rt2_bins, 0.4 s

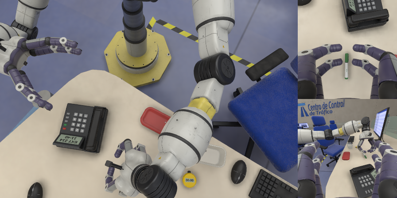R 648 -117 311, 22 97 -7, 97 -23 -5, 202, tips 29 -117 235, 29 116 235, -29 116 235, -29 -116 235. L 917 133 90, -10 -45 -89, -98 20 1, 34, tips 29 30 211, 29 -30 211, -29 -30 211, -29 30 211. Camera 896 253 1031, -28 -5 -96, -17 99 0

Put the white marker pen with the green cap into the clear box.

0 128 128 128 128 128 128 0 128 128 128 128 128 128 128 128 128 128 128 128 128 128 120 131 129 126 212 128 128 128 128 128 128 128 128 128 128 128 128
